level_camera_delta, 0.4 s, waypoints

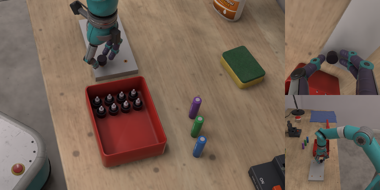R -30 790 640, 0 100 0, 64 0 77, 27, tips 0 -21 123, 10 20 123, -10 19 123. Camera 832, 6 82 57, 100 -8 0

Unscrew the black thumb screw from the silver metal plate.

R500500500500605500501t500500500i500500500m500499500
